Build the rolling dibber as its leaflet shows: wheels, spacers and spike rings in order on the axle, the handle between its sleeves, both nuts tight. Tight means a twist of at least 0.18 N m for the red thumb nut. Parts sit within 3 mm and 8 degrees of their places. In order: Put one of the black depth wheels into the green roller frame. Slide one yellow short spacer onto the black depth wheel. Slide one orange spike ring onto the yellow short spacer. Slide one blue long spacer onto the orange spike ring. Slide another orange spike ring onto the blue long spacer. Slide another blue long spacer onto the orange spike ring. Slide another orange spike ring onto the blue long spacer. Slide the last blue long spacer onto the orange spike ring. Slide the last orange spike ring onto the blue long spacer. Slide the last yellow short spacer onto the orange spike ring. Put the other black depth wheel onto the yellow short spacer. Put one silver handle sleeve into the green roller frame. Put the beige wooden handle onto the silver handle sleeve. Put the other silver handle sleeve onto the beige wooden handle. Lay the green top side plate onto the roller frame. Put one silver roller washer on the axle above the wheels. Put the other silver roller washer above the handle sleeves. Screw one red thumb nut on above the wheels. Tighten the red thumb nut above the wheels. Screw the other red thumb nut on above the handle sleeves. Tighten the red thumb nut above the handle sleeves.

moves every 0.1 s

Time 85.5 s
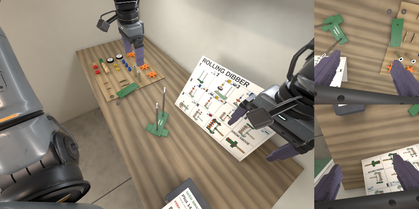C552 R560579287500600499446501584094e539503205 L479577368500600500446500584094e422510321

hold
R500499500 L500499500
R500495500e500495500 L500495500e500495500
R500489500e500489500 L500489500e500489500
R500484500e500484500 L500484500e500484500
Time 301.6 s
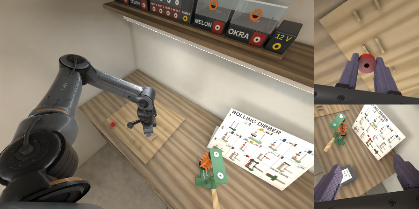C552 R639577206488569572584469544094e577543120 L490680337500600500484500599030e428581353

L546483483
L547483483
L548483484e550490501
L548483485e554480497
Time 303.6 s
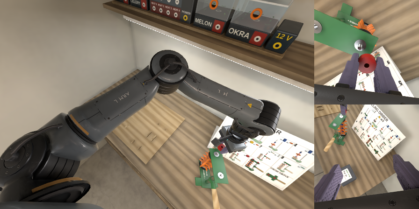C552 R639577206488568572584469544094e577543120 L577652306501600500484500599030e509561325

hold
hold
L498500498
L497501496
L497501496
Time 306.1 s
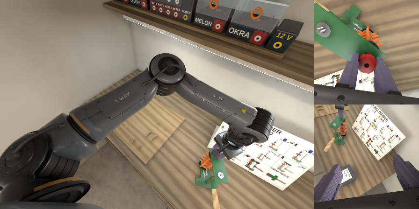C552 R639576206488568572584469544094e577542120 L573657301500600500465500594030e508564326

L500502499500517500500
L500501500500510500500
hold
hold
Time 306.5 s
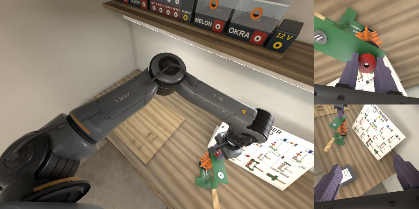C552 R639576206488568572584469544094e577542120 L573657301500600500477501597030e509563326

L500502499500522500500
L500502499500545500500
L500502499500553500500e502485494
L500502499500553500500
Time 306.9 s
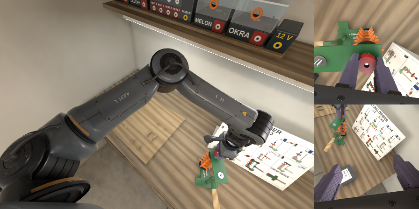C552 R639577206488568572584469544094e577543120 L573657301500600499539501592030e509560325

L500502499500553500500
L499502499500553500500
L499502499500553500500e502487493
L499502500500553500500
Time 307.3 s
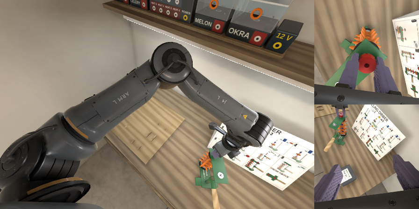C552 R639577206488568572584469544094e577543120 L572657302500600500594501535030e510554322

L499502500500553500500e500493497
L499502500500553500500e499498500
L499502500500553500500e499500501
L499502501500553500500e499501502
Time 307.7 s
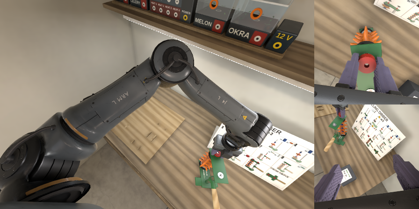C552 R639577206488568572584469544094e577543120 L572657302499600500590500457030e510552321

L499502501500553500500e499501502
L499502501500553500500e499498500
L499501501500553500500e499500501
L499501501500553500500e499504503
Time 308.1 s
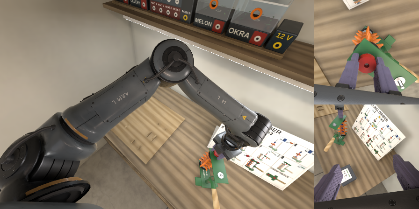C552 R639577206488568572584469544094e577543120 L573657302500600500531500405030e510552321

L499501501500553500500
L499501501500553500500e500500500
L499501501500552500500e499504503
L499501501500552500500e500502501
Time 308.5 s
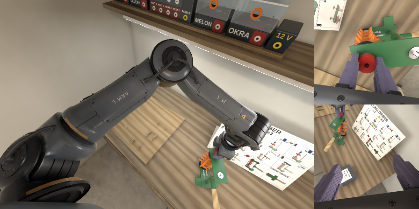C552 R639577206488568572584469544094e577543120 L573657302500600501453501412030e510552321

L499501501500553500500e500500500
L499501501500553500500e501500499
L500501501500553500500e501500499
L500501501500553500500e500502501
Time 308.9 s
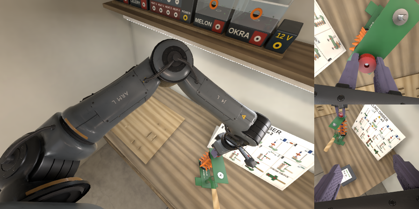C552 R639577206488568572584469544094e577543120 L574657302501600500404501474030e510552321

L500501501500553500500
L500501501500549500515
L500501501500530500512
hold
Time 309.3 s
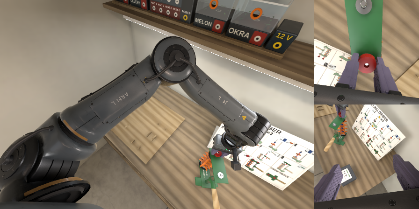C552 R639577206488568572584469544094e577543120 L574657302501600500405501530030e510549319

hold
L499501501500500500500
L500500500
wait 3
L500499499
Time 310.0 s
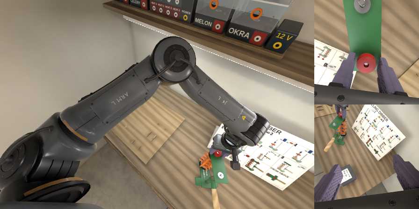C552 R639577206488568572584469544094e577543120 L573658302501600500405501530042e510549319

L499498498500496500500
L499499498500477500500
L500500500500456500500
L501500500500447500500
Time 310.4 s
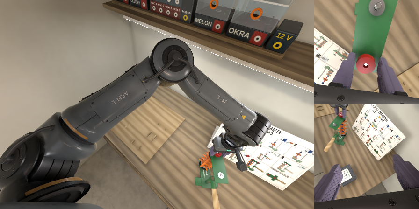C552 R639577206488568572584469544094e577543120 L573657302501600500400501506042e510552321

L500500500500446501500
L500500500500446500500
L500500500500446500500
L500501500500446500500
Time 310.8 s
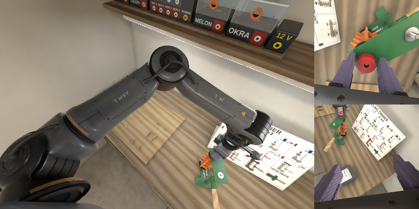C552 R639577206488568572584469544094e577543120 L573657302500600500436500423042e509559325

L500501500500446500500
L500500500500446500500
L500500501500446500500e500505501
L500500500500446501500e501500499
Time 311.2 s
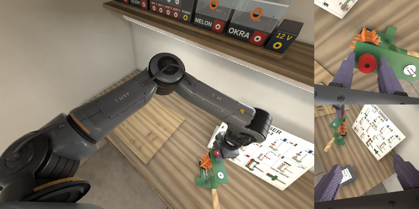C552 R639577206488568572584469544094e577543120 L573657303500600500503500400042e508563327

L500499499500446500500e501496498
L500500499500446500500
L500501500500446500500e500500500
L500501500500446500500e501496498
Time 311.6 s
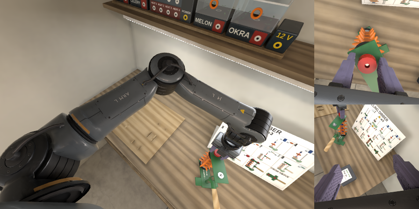C552 R639577206488568572584469544094e577543120 L572657302500600500582500443042e508563327

L500499500500446500500e501500499
L499500500500445501500e500501500
L500500501500445500500e501500499
L500500500500446500500e501500499
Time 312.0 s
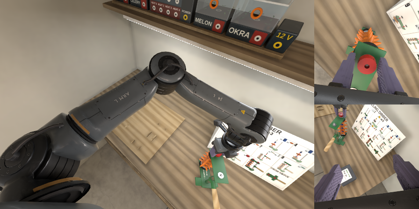C552 R639576206488568572584469544094e577542120 L572657302500600500599500513042e508563326

L500500500500446500500e500501500
L500500500500446500500e501501499
L500500500500446500500e500500500
L501500500500446500500e501500499
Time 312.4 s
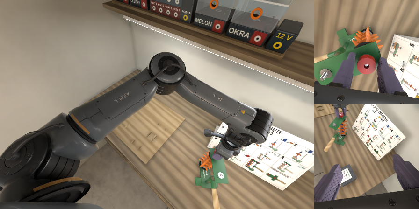C552 R639577206488568572584469544094e577543120 L572657302500600500549500587042e508563326

L500500500500446500500e500501500
L500500501500446500500e500500500
L500500501500449500500
L500499500500469500500
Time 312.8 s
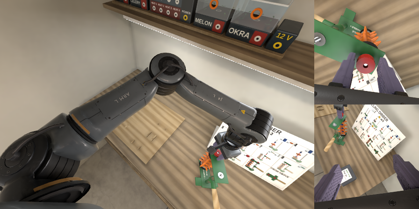C552 R639577206488568572584469544094e577543120 L573657301500600500470500595042e508564327

L500500500500490500500
hold
L500500500499500500476
hold
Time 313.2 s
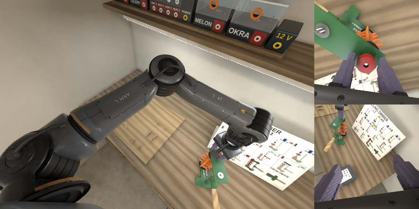C552 R639577206488568572584469544094e577543120 L573657301500600500462500592042e508565327

L500500500500500500500
hold
hold
hold
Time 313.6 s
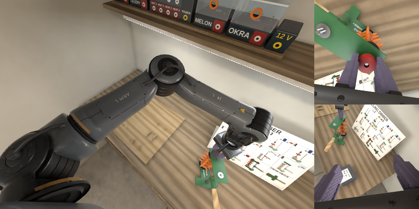C552 R639577206488568572584469544094e577543120 L573657301500600499462501592031e508565327

hold
hold
L499501500500523500500e501490497
L499501500500546500500
L499500500501554500500
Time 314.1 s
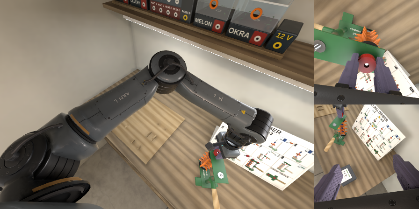C552 R639577206488568572584469544094e577543120 L573657301500600499505501600031e508562326

L499500500501555500500
L499501500500554500500e501486495
L499501500500554500500
L499501501500554500500
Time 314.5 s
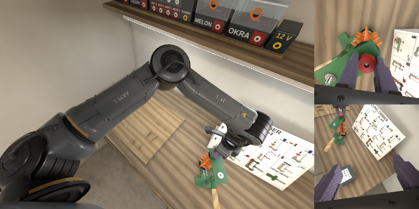C552 R639577206488568572584469544094e577543120 L572657302500600499570501571031e509556323

L499501501500554500500e502485492
L499501501500554500500e502489493
L499501501500554500500e500496498
L499501501500555499500e500500500
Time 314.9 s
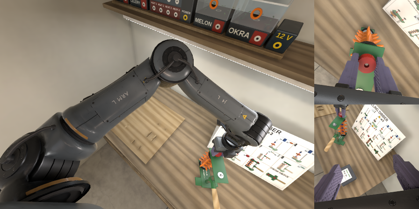C552 R639577206488569572584469544094e577543120 L572657302499600499599500486031e510552321

L500501501500554500500e500500500
L500501501500554500500e500500500
L500501500500554499500e499501502
L500501500500554499500e500502501
